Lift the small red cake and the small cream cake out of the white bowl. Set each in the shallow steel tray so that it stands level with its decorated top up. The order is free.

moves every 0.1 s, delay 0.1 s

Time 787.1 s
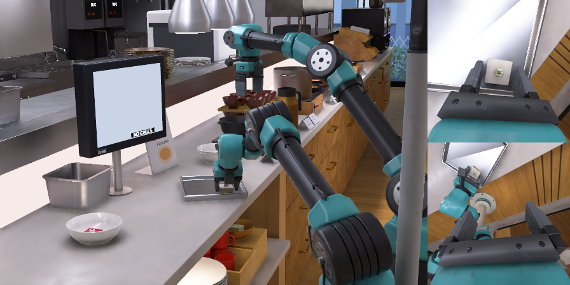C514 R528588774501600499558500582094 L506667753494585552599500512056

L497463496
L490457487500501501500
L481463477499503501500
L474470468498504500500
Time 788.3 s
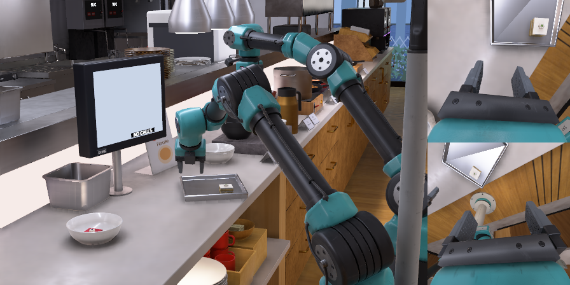C514 R528588774500600499558500582094 L475642718499588548600503497056

L468500460498504500500
L466500458498504500500
L466501459498505501500
L466501459498505501500
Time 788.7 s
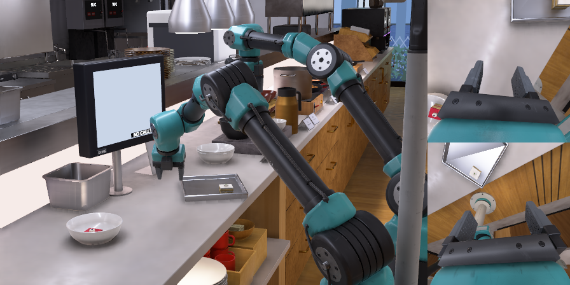C514 R528588774500600499558500582094 L460642701502589546599503490056

L467500460498505500500
L467500459498505500500
L467500460499505500500
L467500460499505500500
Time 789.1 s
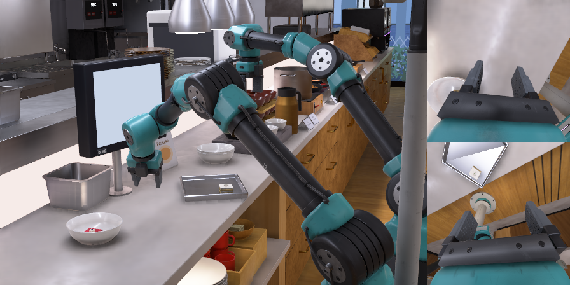C514 R528588774500600499558500582094 L444642683505590544598503482056

L467501460498505500500
L467500460498505500500
L467502459498505501500
L466505459499505501500
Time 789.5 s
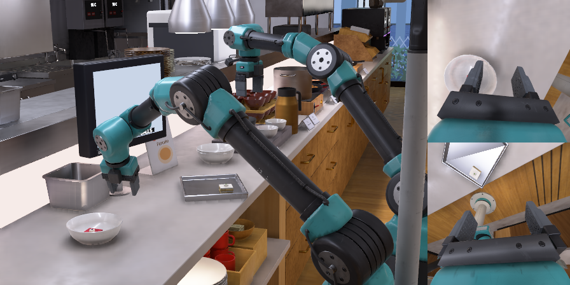C514 R528588774500600499558500582094 L429642666508591542597503474056

L466508460499505500500
L468515464498504500500
L471521467498504500500
L481527479499503500500
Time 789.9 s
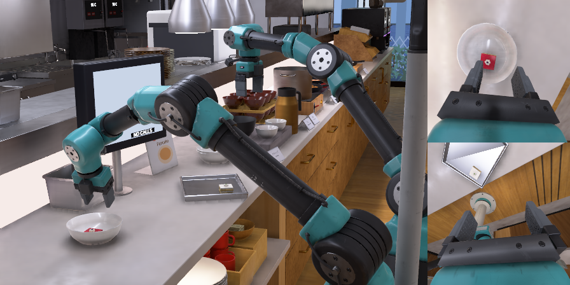C514 R528588774500600499558500582094 L414646649510591539594503467056

L489529491500502500500
L495523499
L499513501
L501506501
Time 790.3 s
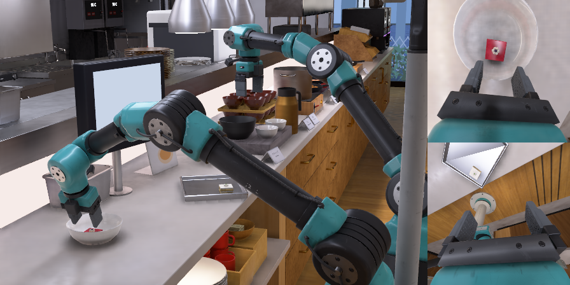C514 R528588774501600499558500582094 L408657643512591538593503464056

hold
hold
L500500500
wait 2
L499500501
L499500504
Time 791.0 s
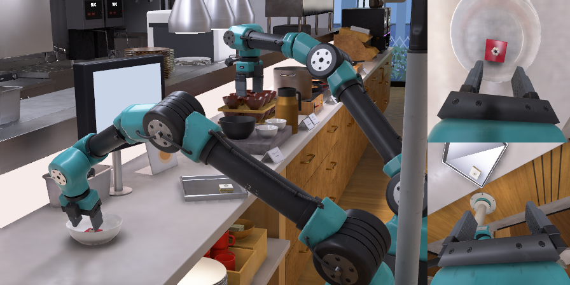C514 R528588774501600499558500582094 L408659643512592538593503464056

L500499505500500499500
L500499505
L499499505
L499500506500499499500
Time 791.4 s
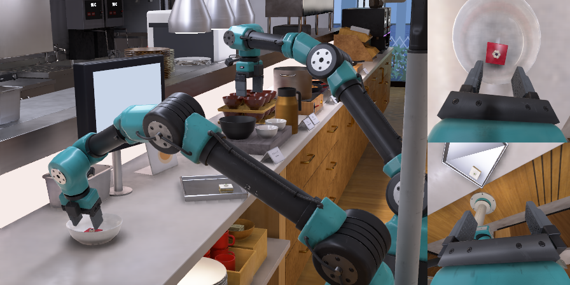C514 R528588774501600499558500582094 L408659645513591538593502464056

L500500506
L500501506500500499500
L500501505
L500503505
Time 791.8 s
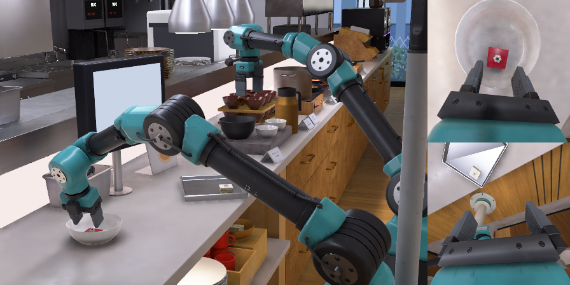C514 R528588774501600499558500582094 L408658648514591538594501465056

L500503505
L500504504500500499500
L501503503
L501504503
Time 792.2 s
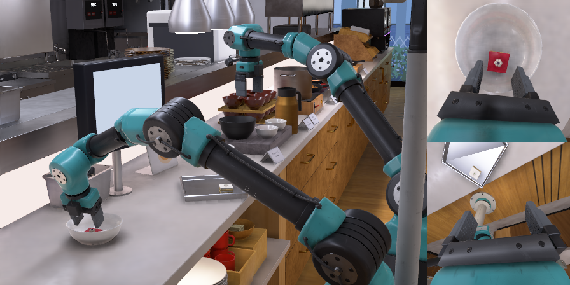C514 R528588774501600499558500582094 L408660650514591538594500465056

L500505503
L500506503
L501505502
L501504502
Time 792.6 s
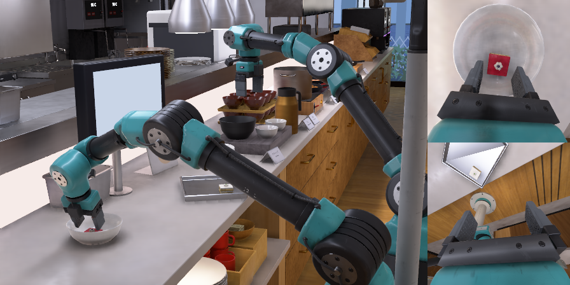C514 R528588774501600499558500582094 L408662651515591538594500465056

L500505502
L500505502
L501505502
L501505502
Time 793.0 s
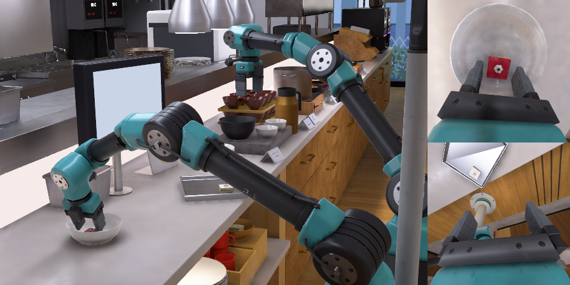C514 R528588774501600499558500582094 L409664652515591538594500465056

L501505502
L501505502
L501505502
L500505502
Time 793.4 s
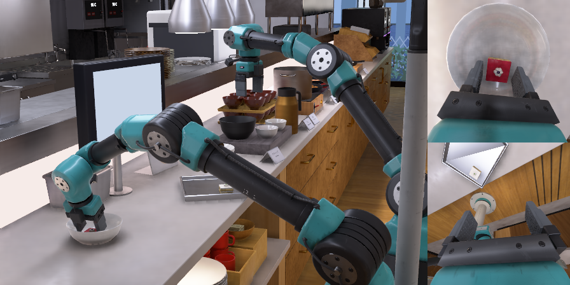C514 R528588774501600499558500582094 L409666653515591538594500465056

L500505502
L501506503
L501505503
L501505502
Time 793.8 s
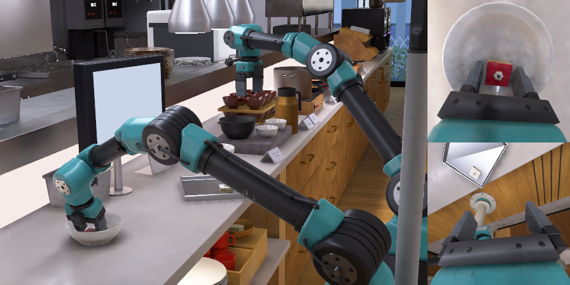C514 R528588774501600499558500582094 L409669654515591538594500465056

L500503501
hold
hold
L500500500500500500485
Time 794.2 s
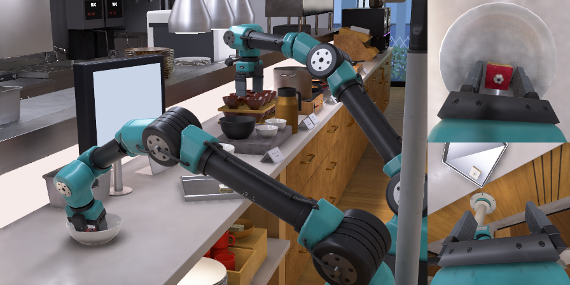C514 R528588774501600499558500582094 L410670654515591538594500465056

hold
hold
hold
L500501500500500500496
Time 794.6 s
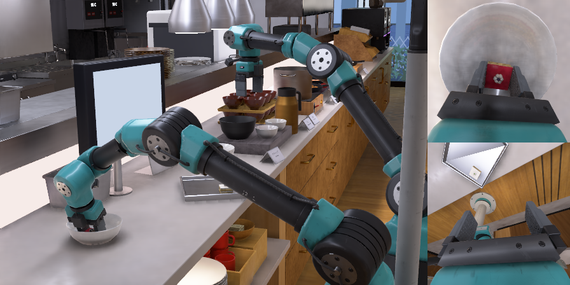C514 R528588774501600499558500582094 L410670654515591538594500465044

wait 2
L500494500
L500485500
L501471501
L503460503500499500500
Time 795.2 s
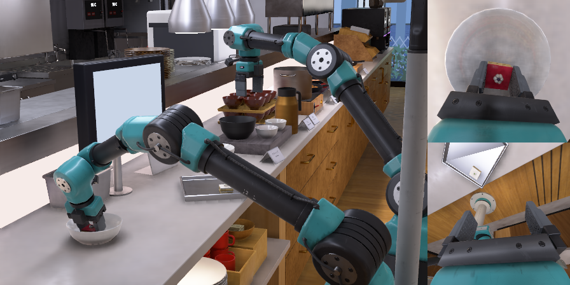C514 R528588774501600499558500582094 L410666654515591538594500465043

L509455511500498500500
L516458520499497500500
L523468531499496500500
L528478538500495500500
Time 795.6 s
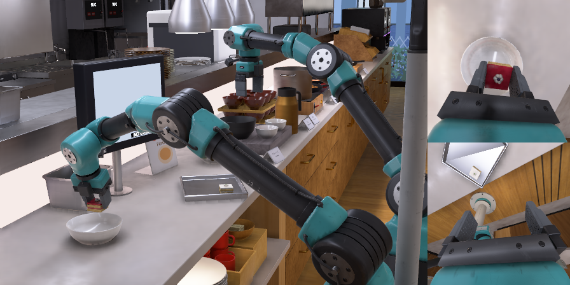C514 R528588774501600499558500582094 L415647661513592538595500468043

L531488541500494500500
L533492543500494500500
L533497544500494500500
L532499543500494500500
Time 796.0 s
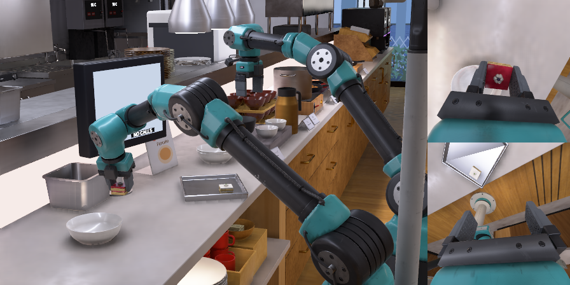C514 R528588774501600499558500582094 L429642679510592539597500477043

L533500544500494500500
L533501543500494500500
L532500544500494500500
L532500544500494500500
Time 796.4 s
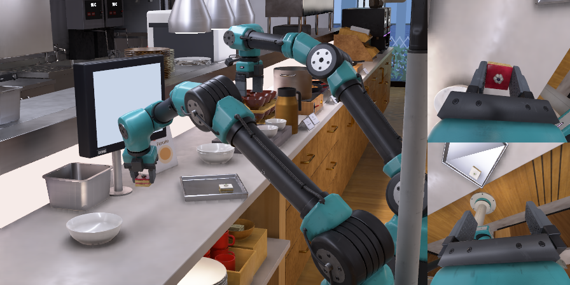C514 R528588774501600499558500582094 L444642697506592539599500486043

L533499544501494500500
L533500543501494500500
L532500543500494500500
L532500543500494500500
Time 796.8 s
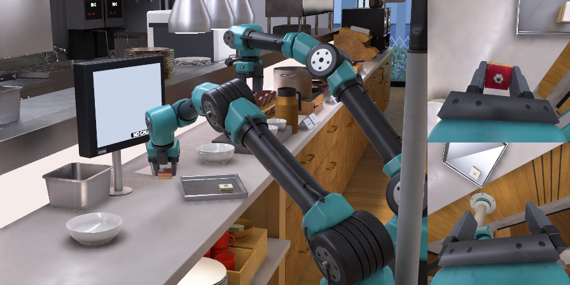C514 R528588774501600499558500582094 L459642716502592540600500495043

L532502543501494500500
L532505542501494500500
L531509541501494501500
L529513539501494501500
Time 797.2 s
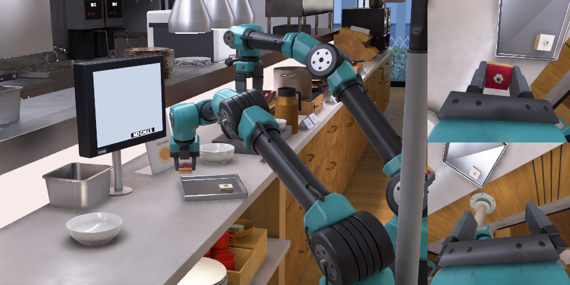C514 R528588774501600499558500582094 L474644734499592540600500504043

L525521533501495500500
L521529528501496500500
L514533519
L506532509500499500500
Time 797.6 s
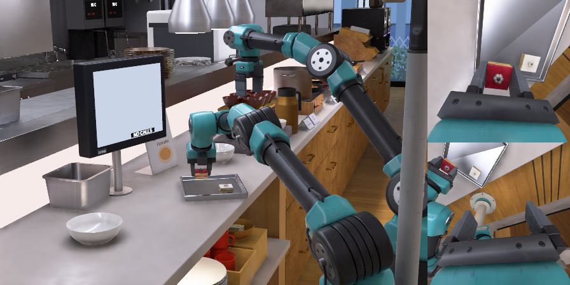C514 R528588774501600499558500582094 L485654747495591540599500511043

L502525503
L500516501
hold
L500502500
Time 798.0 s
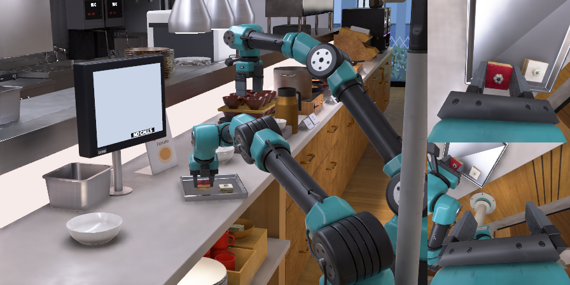C514 R528588774501600499558500582094 L486664749495591540599500512043

hold
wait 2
L500502500
L500505500
L499506500
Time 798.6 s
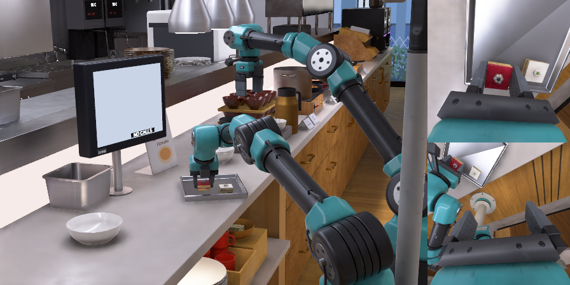C514 R528588774501600499558500582094 L486664749495591540599500512043

L499506500
L500505500
L501505500
L500505500
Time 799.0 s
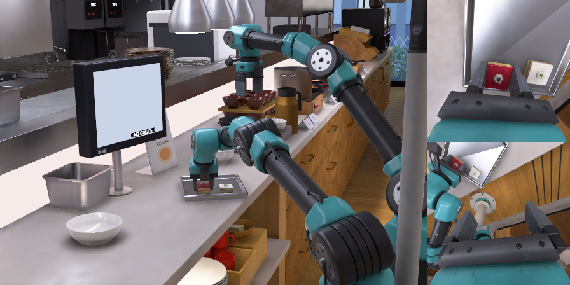C514 R528588774501600499558500582094 L486666749495591540599500512043

L500504500
L500503500
L500503500
L500504500
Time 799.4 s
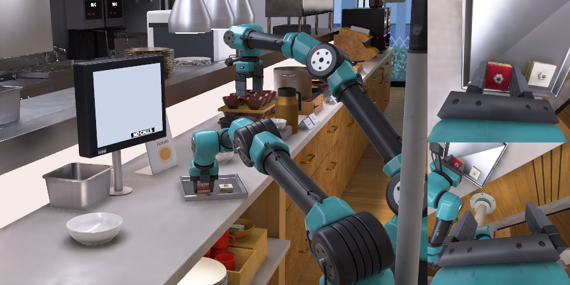C514 R528588774501600499558500582094 L486668749495591540599500512043

L500504500
L500503500
L500500500
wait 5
L500500500500500500514
hold
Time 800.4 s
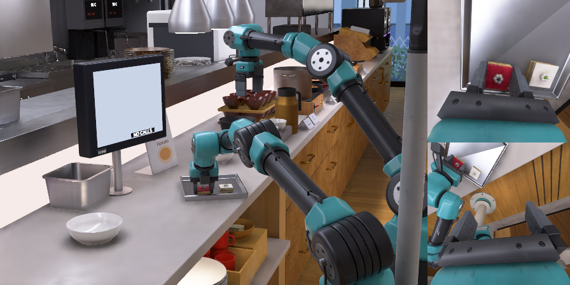C514 R528588774501600499558500582094 L486669749495591540599500512043

hold
hold
L500499500500500500503
L500495498
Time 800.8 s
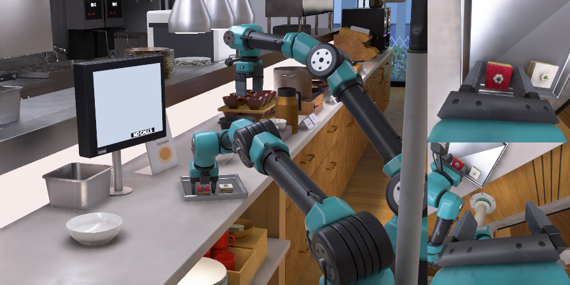C514 R528588774501600499558500582094 L486669749495591540599500512057

L501488495500500500508
L501478492
L501469491500500500510
L501462492
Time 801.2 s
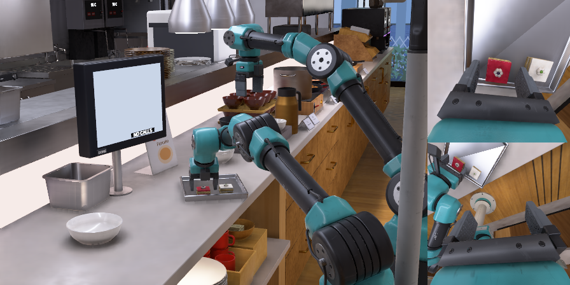C514 R528588774501600499558500582094 L486664747495591540599500512068

L501461496500500500508
L501465498
L501474500
L500482500500500500503
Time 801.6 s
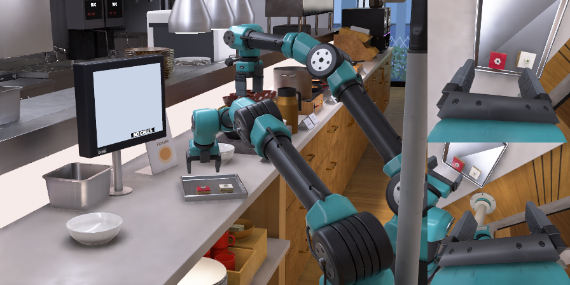C514 R528588774501600499558500582094 L486648745495591541599500512085

L500490500
hold
hold
hold
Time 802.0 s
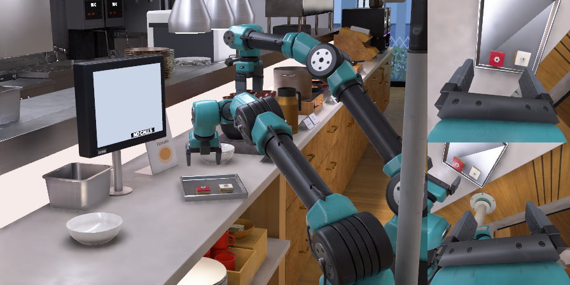C514 R528588774501600499558500582094 L486643745495591541599500512088

hold
hold
hold
hold
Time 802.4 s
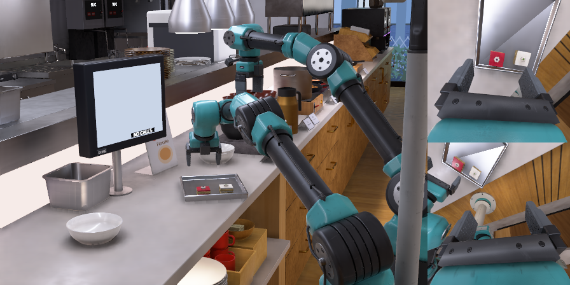C514 R528588774501600499558500582094 L486643745495591541599500512088

hold
hold
hold
hold
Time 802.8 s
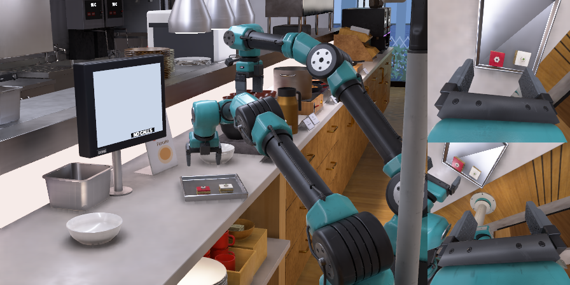C514 R528588774501600499558500582094 L486643745495591541599500512088

done
